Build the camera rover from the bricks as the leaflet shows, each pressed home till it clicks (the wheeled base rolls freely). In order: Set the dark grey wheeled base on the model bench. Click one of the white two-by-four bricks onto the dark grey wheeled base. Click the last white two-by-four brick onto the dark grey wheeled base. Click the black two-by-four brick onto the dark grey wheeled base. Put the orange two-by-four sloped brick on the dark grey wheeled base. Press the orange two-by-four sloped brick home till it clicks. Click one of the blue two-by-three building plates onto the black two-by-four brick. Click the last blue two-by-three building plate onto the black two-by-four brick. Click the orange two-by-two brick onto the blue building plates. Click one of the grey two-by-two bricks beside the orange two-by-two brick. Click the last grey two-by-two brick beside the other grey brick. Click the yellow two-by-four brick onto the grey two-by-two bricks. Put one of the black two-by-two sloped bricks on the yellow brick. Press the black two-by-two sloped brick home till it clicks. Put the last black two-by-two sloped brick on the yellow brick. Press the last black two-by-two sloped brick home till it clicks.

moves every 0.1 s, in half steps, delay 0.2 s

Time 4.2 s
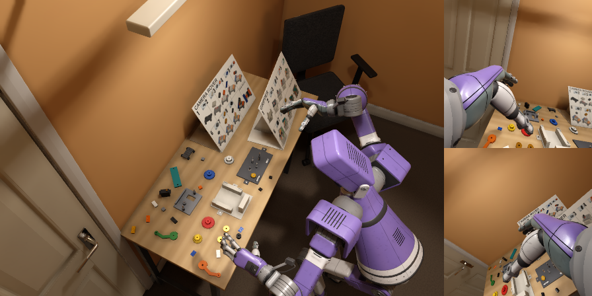C554 R567764475420540455452503588096t515488623i521606624m504606625r487607622e645791526 L515800369481552583590543493096t515512623i521394624m504394625r487393622e563860327

hold
B502502500
B506507498
B511513496
B516519495
B521525494
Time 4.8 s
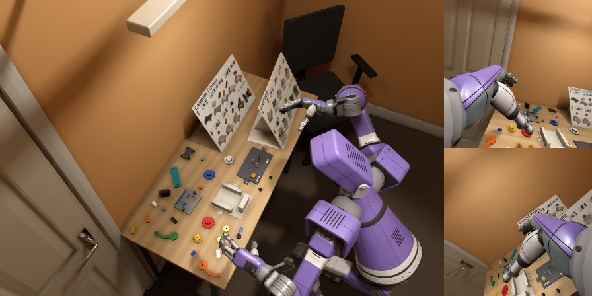C554 R566763475420540455452503588096t515488623i521606624m504606625r487607622e644791526 L513800369481552583590544493096t515512623i521394624m504394625r487393622e561860327

B525529493
B528532492
B529534491
B529534491
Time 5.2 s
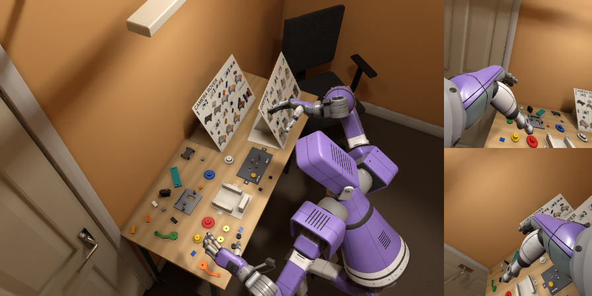C554 R552763474419540457454503589096t515488623i521606624m504606625r487607622e633791524 L497800369483552584590544491096t515512623i521394624m504394625r487393622e547860327

B529533491
B527531492
B523527493
B519523494
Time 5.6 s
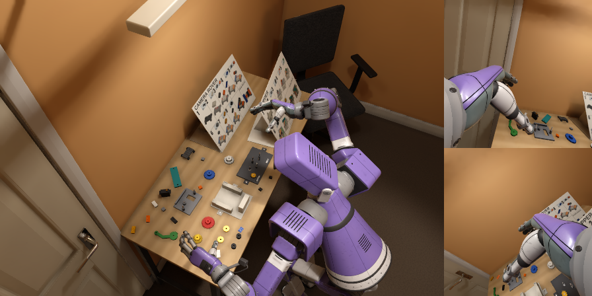C554 R535764474418540459457503590096t515488623i521606624m504606625r487607622e617791522 L477800371485552584589543489096t515512623i521394624m504394625r487393622e525860327

B515517495
B509511497
hold
hold
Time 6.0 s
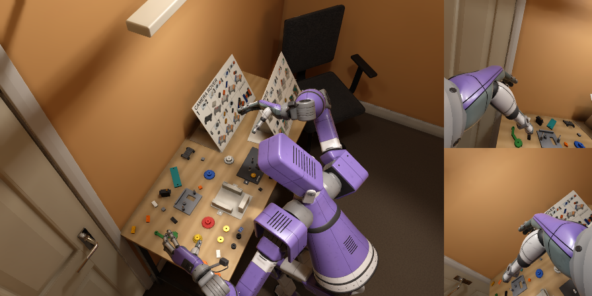C554 R524764474417540460458503591096t515488623i521606624m504606625r487607622e606791520 L464801372487552584589543487096t515512623i521394624m504394625r487393622e511860327

hold
hold
hold
hold
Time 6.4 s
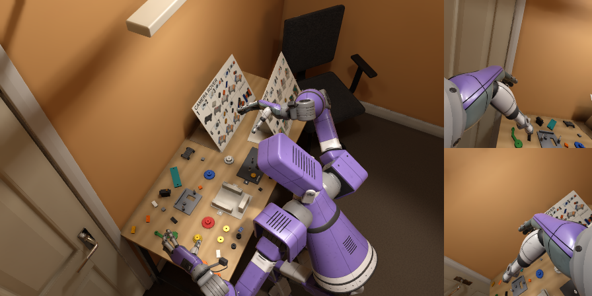C554 R524763474417540460458503591096t515488623i521606624m504606625r487607622e605791520 L465800372487552584589544487096t515512623i521394624m504394625r487393622e509860327

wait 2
Li499500500m500507500r500502500
Li497500500m500533494r500520501
Li495500500m501555473r501551487
Lm502549457r502561457
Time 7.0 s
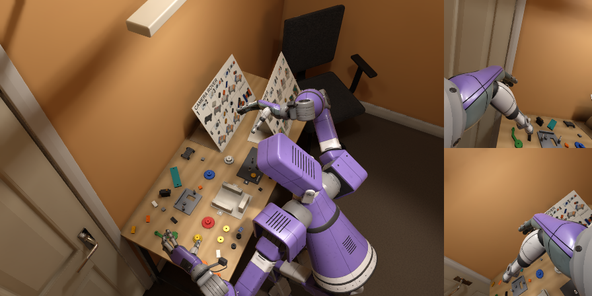C554 R524764474417540460458503591096t515488623i521606624m504606625r487607622e605791520 L464800372487552584589543487096t515512623i521394624m504396625r487394622e509860327

Li497500500m502525462r502539448
Lm501507480r502513465
Lm500502493
Lm500501495r500500494
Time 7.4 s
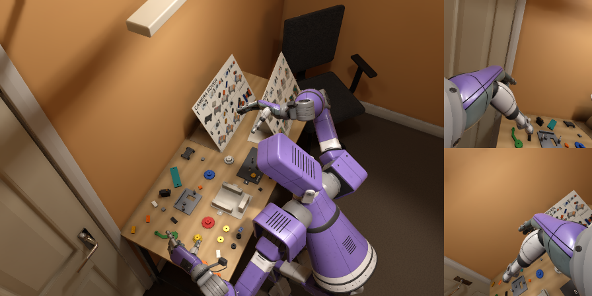C554 R524764474417540460458503591096t515488623i521606624m504606625r487607622e605791520 L464800372487552584589543487072t515512623i516396624m506455584r489459582e509860327

Lm500500496
R500500500498500500500
R498502498494496501500
R499506496485492501500
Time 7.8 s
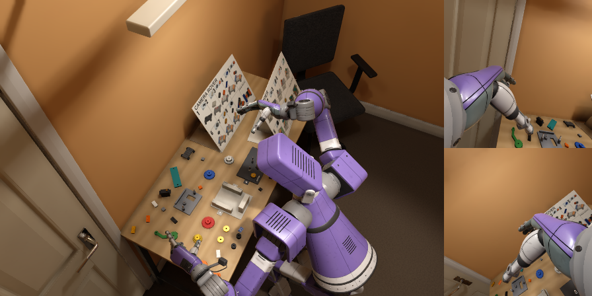C554 R524764474417540460458503591096t515488623i521606624m504606625r487607622e605791520 L464800372487552584589543487072t515512623i515395624m506457575r490460566e509860327

R497510495477490501500
R497510493471488502500e506526509
R500510492463484502500e512534513
R502508490454482503500e513542515
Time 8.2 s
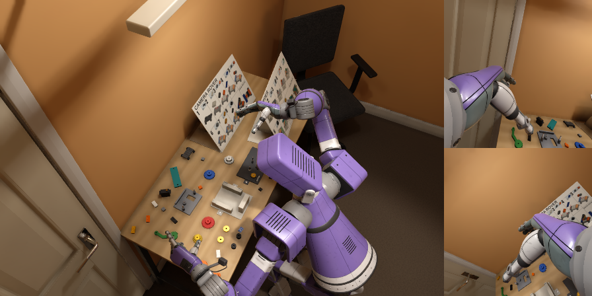C554 R523764473419535453454512588096t515488623i521606624m504606625r487607622e604794521 L464800372487552584589543487072t515512623i515395624m506456574r490460566e509860327

R504506493446480503500e509552514
R509502496438478503500e513560515 Le500502500
R514496501432478504500e520562512
R519490508426478503500e528566512
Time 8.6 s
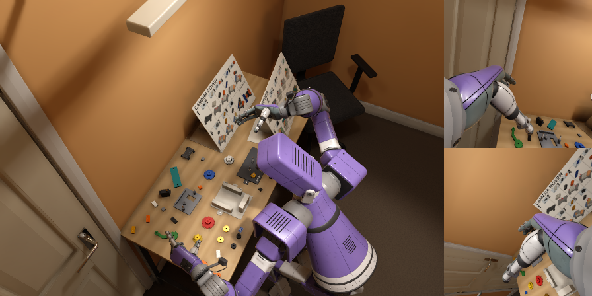C554 R524765470426514434443538573096t515488623i521606624m504606625r487607622e607803524 L464800372487552584589543487072t515512623i515395624m506456574r490460566e509860327

R523486519416476503500e529574508
R528478532409476503500e534574503
R533474546405478502500e541570499
R538472563400480501500e546572495
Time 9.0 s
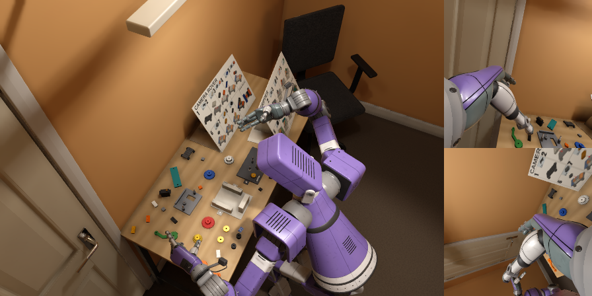C554 R528762471438471427432566532096t515488623i521606624m504606625r487607622e612817527 L464800372487552584589543487072t515512623i515395624m506456574r490460566e509860327

R540474580398480501500e549570492
R542478599393480502500e554568487
R545486616393482504500e557562481
R546498628390484505500e564556477
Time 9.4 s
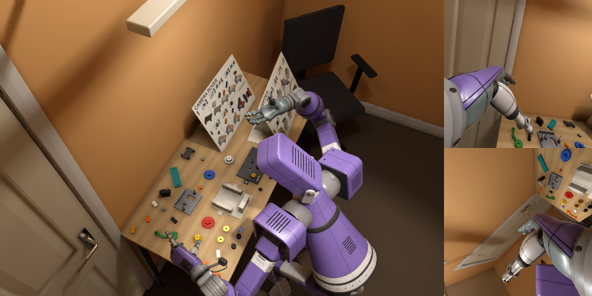C554 R537754486448425459430565469096t515488623i521606624m504606625r487607622e622833526 L464801372487552584589543487072t515512623i515395624m506456574r490460566e509860327

R548510639390484509500e567546473
R551526646389486511500e567538471
R552544648391490512500
R551558644395494513500
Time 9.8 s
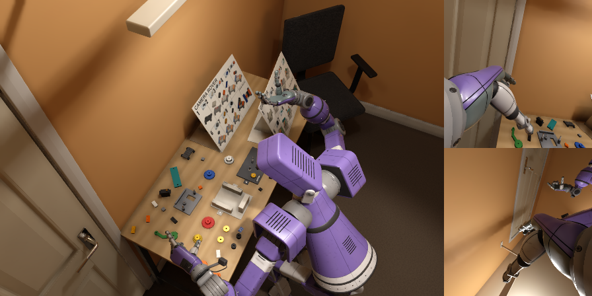C554 R548752515454414522436515425096t515488623i521606624m504606625r487607622e636844521 L464800372487552584589543487072t515512623i515395624m506456574r490460566e509860327

R553572638397498515500
R555584626402502518500e560502470
R555596616404506520500e559494472
R555600599412508520500e552488474
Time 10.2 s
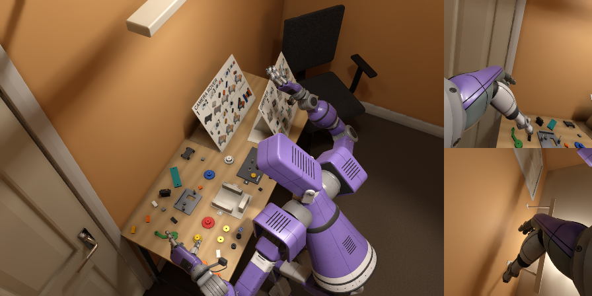C554 R560766548458450576443450435096t515488623i521606624m504606625r487607622e650848514 L464800372487552584589543487072t515512623i515395624m506456574r490460566e509860327

R554606585416512519500e548482477
R553606568423516518500e541478480
R552604554427520517500e536474483
R551600541434522515500e532472486
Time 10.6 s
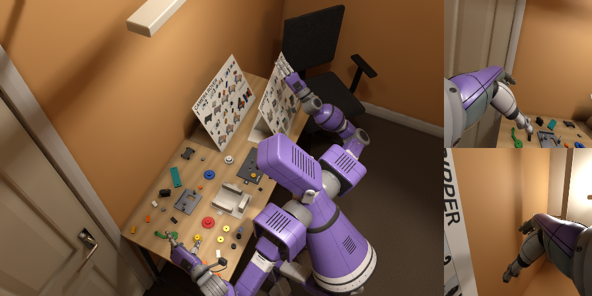C554 R572789571466503594453413486096t515488623i521606624m504606625r487607622e662847508 L464800372487552584589543487072t515512623i515395624m506456574r490460566e509860327

R547594530440522514500e524472491
R541586519448522512500e520474494
R539578510455522509500e515474495
R534566503462522506500e513474497
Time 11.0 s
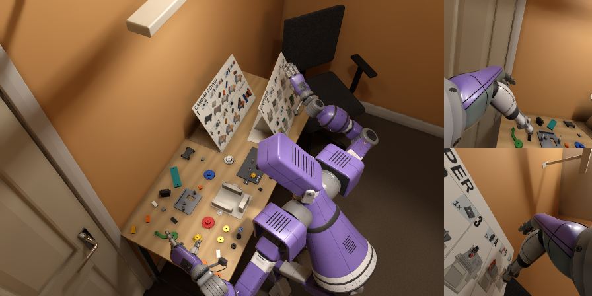C554 R584813581476545586466413536096t515488623i521606624m504606625r487607622e668842504 L464800372487552584589543487072t515512623i515395624m506456574r490460566e509860327

R531558500466520505500e511476498
R525548497471516504500e508480500
R519538496477514503500e508484500
R515526495484510501500e502488500
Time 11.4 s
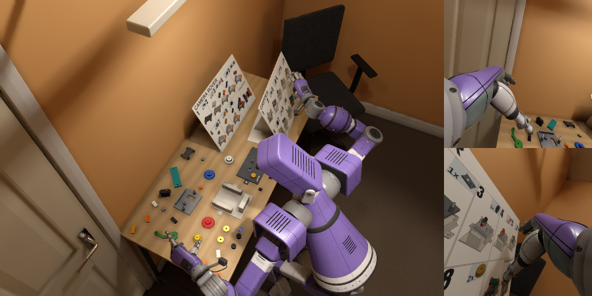C554 R592829581484568572479426565096t515488623i521606624m504606625r487607622e671837503 L464800372487552584589544487072t515512623i515395624m506456574r490460566e509860327

R511518498490508500500e502492500
R504510499e500494502
hold
hold
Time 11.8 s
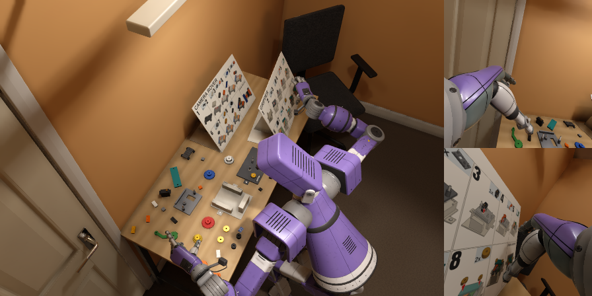C554 R595836580488576564487435575096t515488623i521606624m504606625r487607622e672835503 L464800372487552584589544487072t515512623i515395624m506456574r490460566e509860327

hold
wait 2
L499500504
L496500509500502502500
L492498519498504502500e491498506
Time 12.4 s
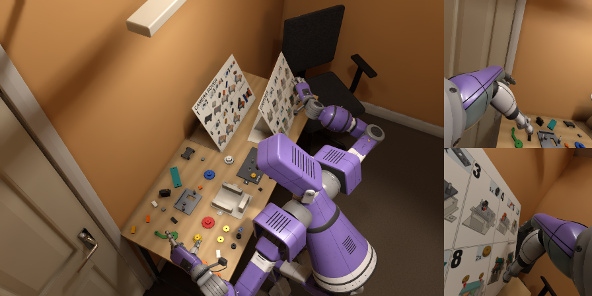C554 R595836580489577563487436575096t515488623i521606624m504606625r487607622e672834503 L464800372487552584589543487072t515512623i515395624m506456574r490460566e509860327

L490498527498504502500e483496511
L489498532497504503500e481496512
L487496540497506503500e479494514
L488494548495508505500e474492515
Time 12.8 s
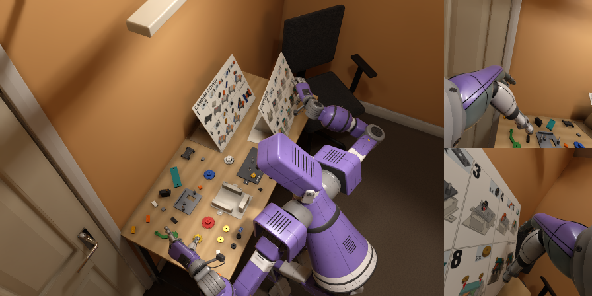C554 R595836580489576563487436575096t515488623i521606624m504606625r487607622e672834503 L463800376488553584588544484072t515512623i515395624m506456574r490460566e507859329

L488494557494508507500e472490518
L487494563492508509500e471488520
L489492569492508509500e469484522
L492492574492510510500e466482524
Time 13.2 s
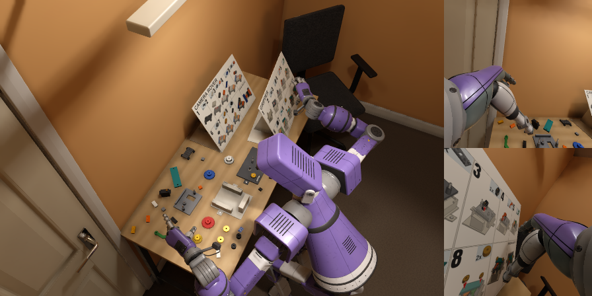C554 R595836580489577563487436575096t515488623i521606624m504606625r487607622e672835503 L460799388491556582585547477072t515512623i515395624m506456574r490460566e502857332

L496492577491510512500e466480524
L498490579489510514500e466476524
L501492580488510516500e468474524
L505494581488508518500e471474522
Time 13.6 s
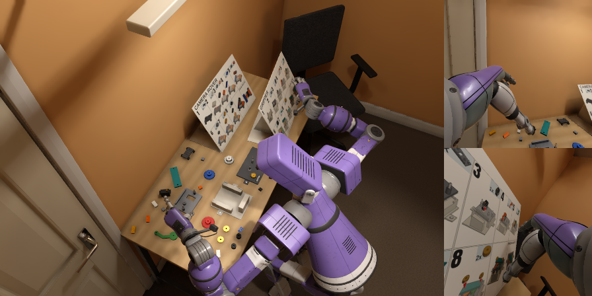C554 R595836580489577563487436575096t515488623i521606624m504606625r487607622e672835503 L459798404492561579579552467072t515512623i515395624m506456574r490460566e495853337

L509496582486508519500e471470522
L514498581486508519500e473468521
L514502577485508521500e476468517
L515506573485508521500e478466516
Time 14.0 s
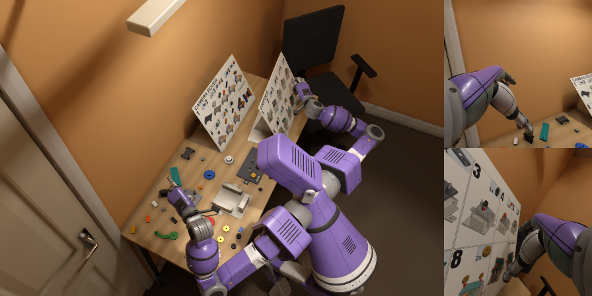C554 R595836580489576563487436575096t515488623i521606624m504606625r487607622e672834503 L460797421488568572569558456072t515512623i515395624m506456574r490460566e488847341

L515508565485506521500e481466514
L516510559485506521500e483468511
L515514554485506523500e488466510
L512518550485506523500e491466504
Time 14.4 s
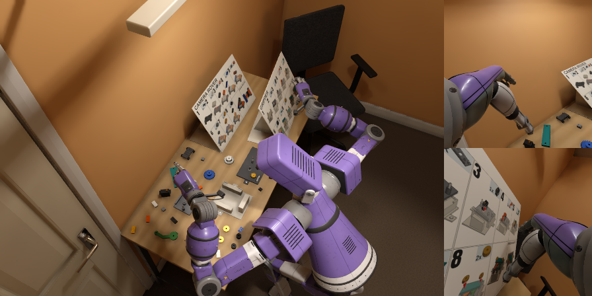C554 R595836580489577563487436575096t515488623i521606624m504606625r487607622e672835503 L463798436480574564557562446072t515512623i515395624m506456574r490460566e483838345

L509522543485504521500e494466501
L507524534486504519500e496468501
L506526530488504518500e499470496
L503528523488502518500e500476492
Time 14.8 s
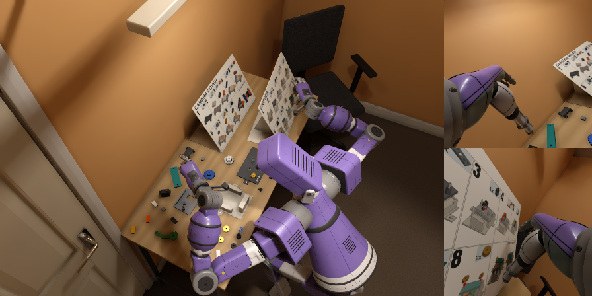C554 R595836580489576564487436575096t515488623i521606624m504606625r487607622e672834503 L466803446470577556544563437072t515512623i515395624m506456574r490460566e481831346

L503526517488502518500e501476494
L501526515488502516500e502478490
L500526510489502512500e504476491
L497526505490502510500e504484489
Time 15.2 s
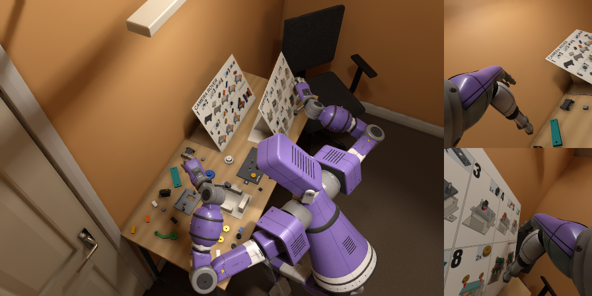C554 R595836580489577563487436575096t515488623i521606624m504606625r487607622e672835503 L466809450460577549534563430072t515512623i515395624m506456574r490460566e481825345

L497524503492502510500e504488489
L498522502492502509500e504490491
L498518502492500507500e502492492
L498516500494500507500e504492493
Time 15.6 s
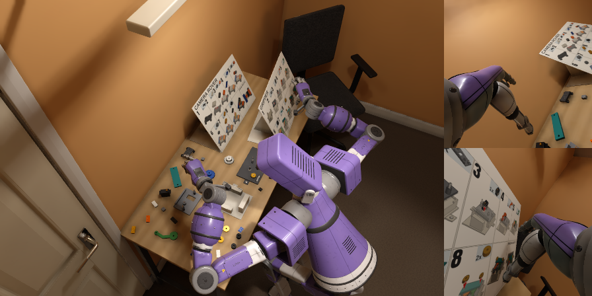C554 R595836580489577563487436575096t515488623i521606624m504606625r487607622e672835503 L465814451454577544528560425072t515512623i515395624m506456574r490460566e482821343

L498514500495500505500e503490495
L498512500
L498508500498500502500
hold
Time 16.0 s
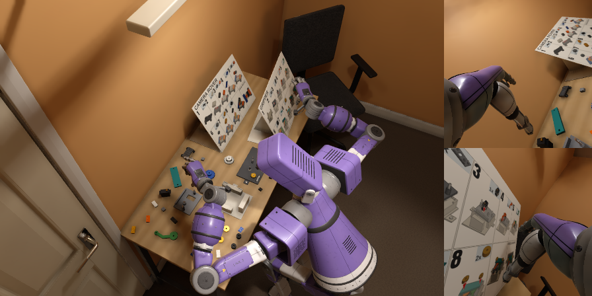C554 R595836580489576564487435575096t515488623i521606624m504606625r487607622e672834503 L465817451451577541526558423072t515512623i515395624m506456574r490460566e482819342

hold
Li500504501
L498496508499498496500t500494501i500510501
L494494517496496489500t500489501i500515500
L492500529492494482500t500488501i500513494
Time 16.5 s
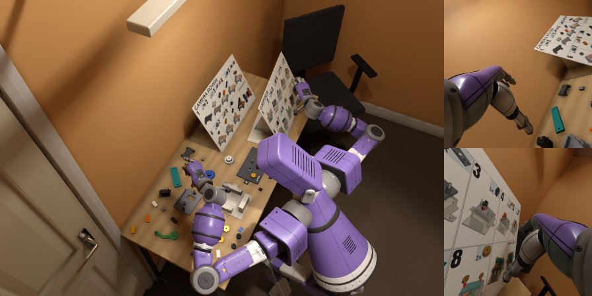C554 R595836580489577563487436575096t515488623i521606624m504606625r487607622e672834503 L465818451450577541525557422071t515512623i515396624m506456574r490460566e482819342

L490508537489492475500t500489498i500513486
L490522549488488469500t500489492i501511484
L488532557488486469500t500487485i501510490e473496586
L486544567490482471500t501490485i501503496
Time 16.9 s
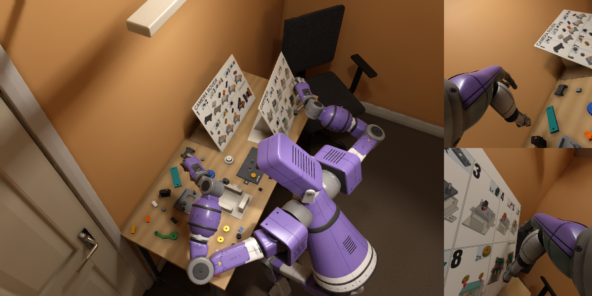C554 R595836580489576563487436575096t515488623i521606624m504606625r487607622e672834503 L463819457459585534536549420047t515498624i515416618m506456574r490460566e477820353

L483548570495480476500t501490490i501503499
L485554570502480482500t499498501i500505499
L485556568504480489500t500491501i502513496m500500497r500500498
L486558567506480493500t500497498i500501500m501500500r500500501
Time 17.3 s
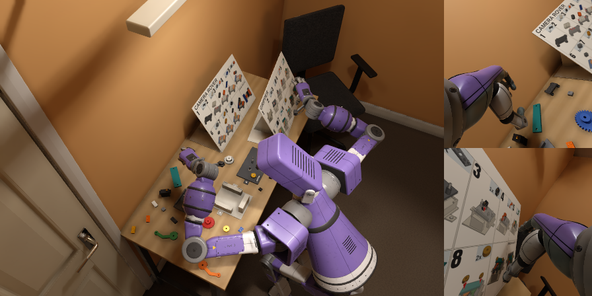C554 R595836580489577563487436575096t515488623i521606624m504606625r487607622e672834503 L461828470475594523555533423028t516483608i517425608m506456574r490460566e473821371

L488560567506480493500t501490494i501506498m500500499r500500499
L488562567504480493500t500507499i499494502m500500502r500500501
L488562567499480494500t500503500e511520572
L486562567494480491500m500500501e516514579
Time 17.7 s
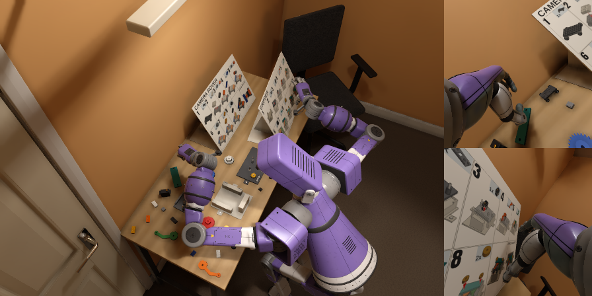C554 R595836580489577563487436575096t515488623i521606624m504606625r487607622e672834503 L459840485480595523568530433017t516476606i517432606m507456573r490460566e473827386

L487562563488480487500e521510584
L488562557485482485500
L487554550483484484500
L490544537486488487500
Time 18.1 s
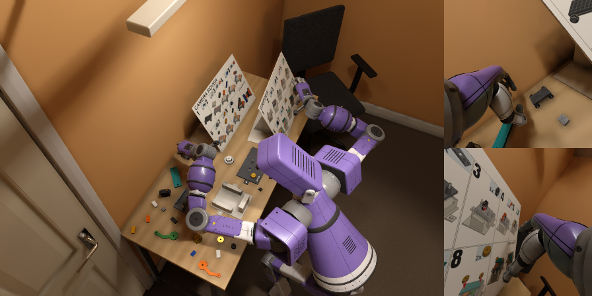C554 R595836580489577563487436575096t515488623i521606624m504606625r487607622e672834503 L456854498485598515579521443022t516479606i517427608m506457574r490460566e477830403

L495534523493494492500
L498524510497496497500
L499512504
hold
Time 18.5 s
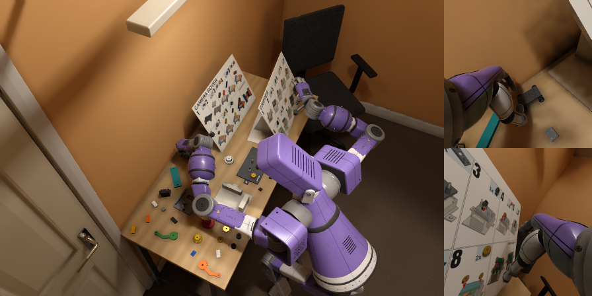C554 R595836580489577563487436575096t515488623i521606624m504606625r487607622e672834503 L455864506494600504586507449022t516479606i517427608m506457574r490460566e482831417

hold
hold
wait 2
L496508507
L495516513
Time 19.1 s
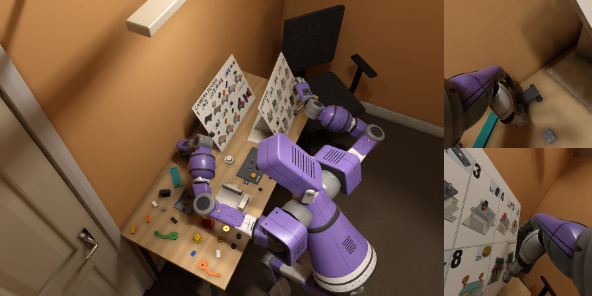C554 R595836580489576563487436575096t515488623i521606624m504606625r487607622e672835503 L455866507494600503586507450022t516479606i517427608m506457574r490460566e483832418

L498518518
L499518516
L498520510
L500520502
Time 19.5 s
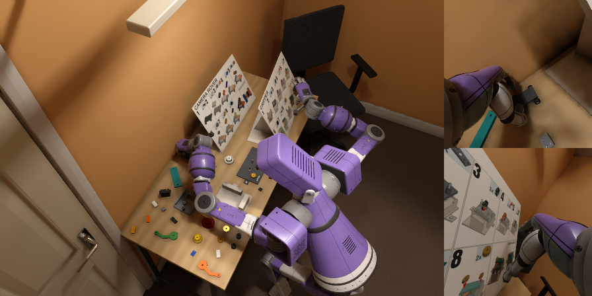C554 R595836580489577563487436575096t515488623i521606624m504606625r487607622e672835503 L454868509494600503586507450022t516479606i517427608m506457574r490460566e484832420

L500516500
L498510500
hold
L500502500
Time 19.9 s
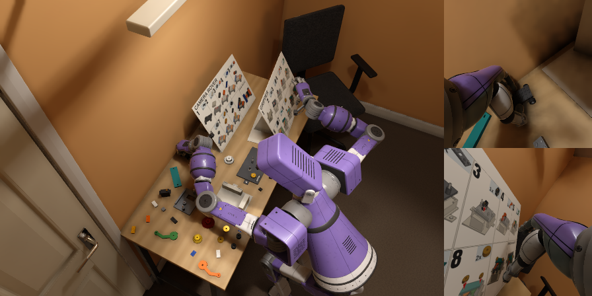C554 R595836580489576563487436575096t515488623i521606624m504606625r487607622e672835503 L454872510494600503586507450022t516479606i517427608m506457574r490460566e485834421

hold
hold
hold
hold
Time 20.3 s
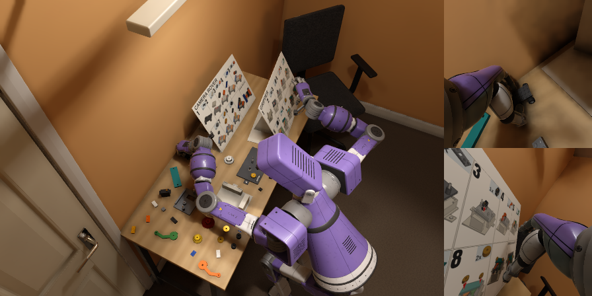C554 R595836580489576563487436575096t515488623i521606624m504606625r487607622e672835503 L454873510494600503586507450022t516479606i517427608m506457574r490460566e485834421

hold
Lt501495500i501505500
L498500502
Li500505500
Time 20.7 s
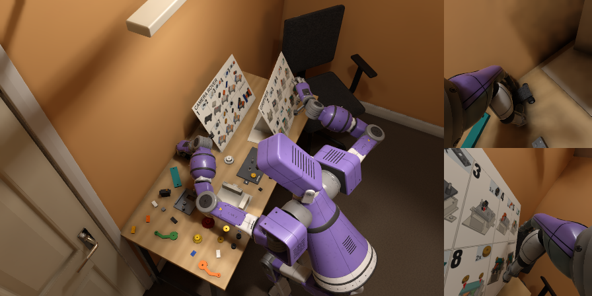C554 R595836580489576563487436575096t515488623i521606624m504606625r487607622e672835503 L454873510494600503586507450022t516479606i517427608m506457574r490460566e486834421

Lt500502500i499500500
Lt499499499i500503499m500500499r500500499
Lt500494498i501507497m500500497r500500497
Lt501491497i502509496
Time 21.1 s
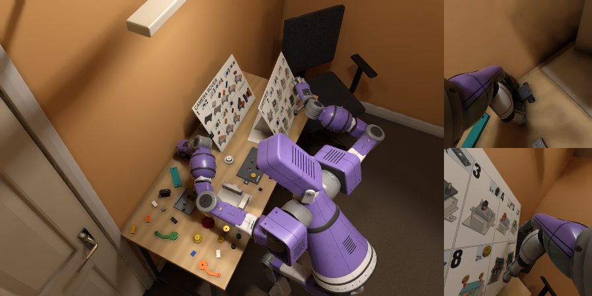C554 R595836580489576563487436575096t515488623i521606624m504606625r487607622e672835503 L454873511494600503586507450017t517476607i517431608m506457574r490460566e486834421

Lm500500497r500500497
L500498500t501491497i501509497m500500497r500500497
L500492500m500500497
L500484500m500500497r500499497
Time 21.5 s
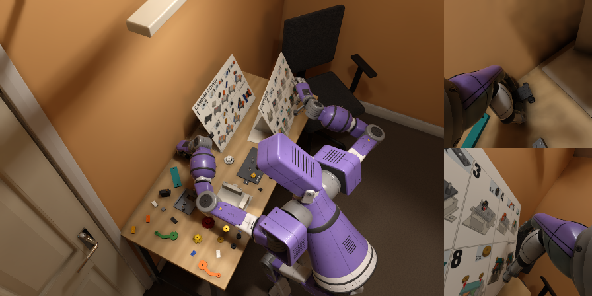C554 R595836580489576563487436575096t515488623i521606624m504606625r487607622e672835503 L454873511494600503586507450015t517475606i518433607m506456571r490460563e486834421

L500480500m500500497
L500482500500502500500m500500497r500499497
L500486500
L500492500m500500497r500499498
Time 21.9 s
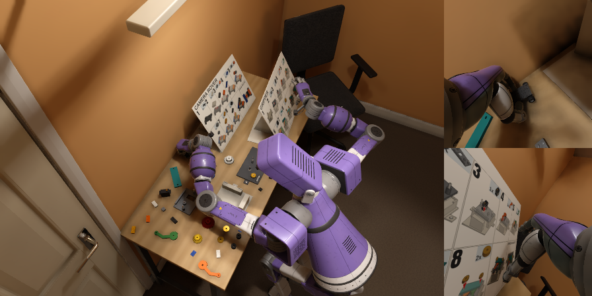C554 R595836580489576563487436575096t515488623i521606624m504606625r487607622e672835503 L454870511494600503586507450014t517474606i517433607m506456567r490459559e485833421

L500496500
hold
Lm500499499r500499499
Le498494498
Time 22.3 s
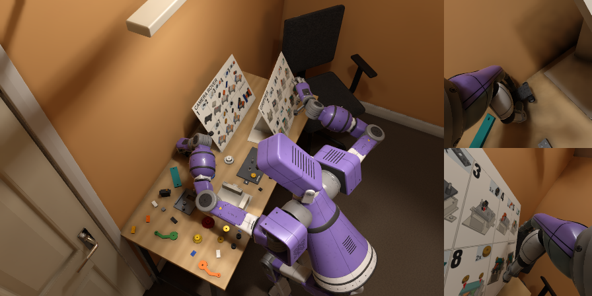C554 R595836580489576563487436575096t515488623i521606624m504606625r487607622e672835503 L454868511494600503586507449014t517474606i517433607m506456564r490458557e485832421

Le495480497
Le493470494
Le493466496
Le495466497
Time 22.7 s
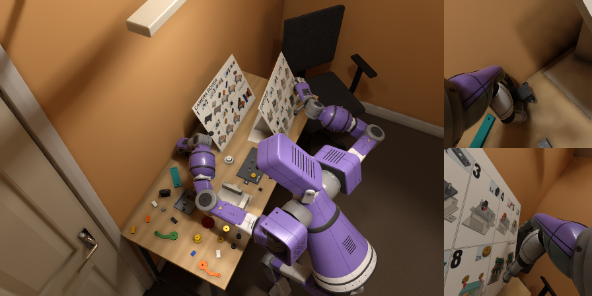C554 R595836580489576563487436575096t515488623i521606624m504606625r487607622e672834503 L454868511494600503586507449015t517474606i517433607m506455563r490457556e485830421

hold
Le498486498
hold
hold
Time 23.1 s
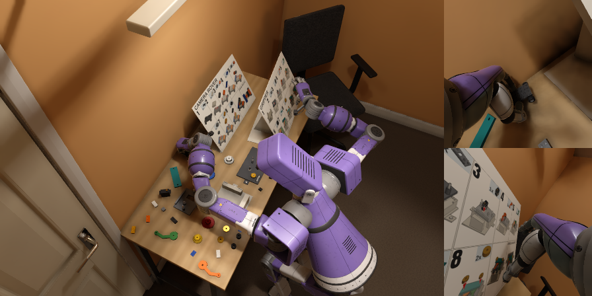C554 R595836580489576563487436575096t515488623i521606624m504606625r487607622e672834503 L454868511494600504586507449015t517474606i517433607m506455563r490457556e484824420

hold
L503490486500492500500
L508480471500484500500
L515480450500474500500
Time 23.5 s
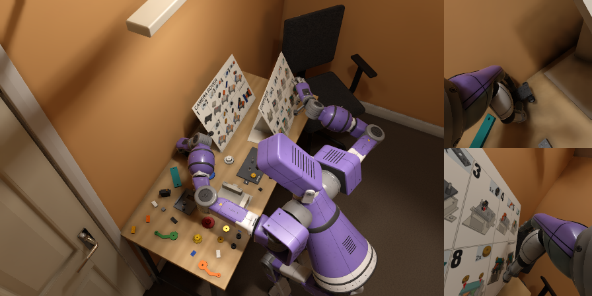C554 R595836580489577563487436575096t515488623i521606624m504606625r487607622e672834503 L454868511494600503586507449015t517474606i517433607m506455563r490457556e483823420

L518488432500466500500
L520498425500460500500
L520508426498460500500e487500467
L517516440498468498500
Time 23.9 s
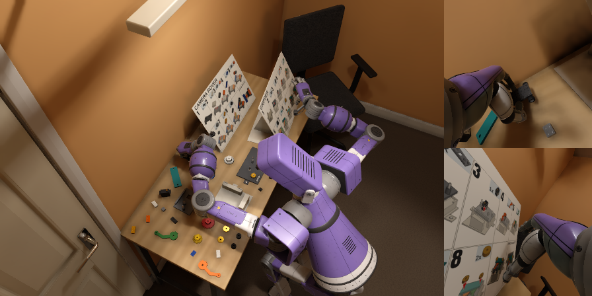C554 R595836580489576563487436575096t515488623i521606624m504606625r487607622e672835503 L456865500493600503594508465015t517474606i517433607m506455563r490457556e480822414

L512520455498478498500
L507520475498486500500
L504512491
hold
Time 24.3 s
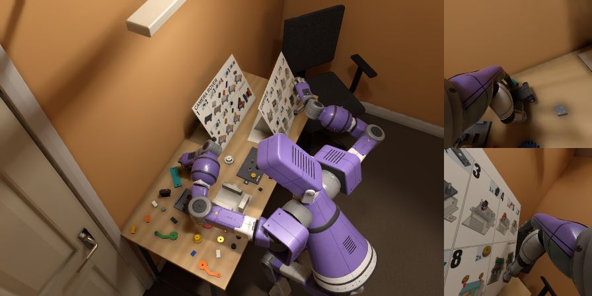C554 R595836580489576563487436575096t515488623i521606624m504606625r487607622e672834503 L460867487493600502599507489015t517474606i517433607m506455563r490457556e478823408

L500502500
hold
hold
hold
L500510500
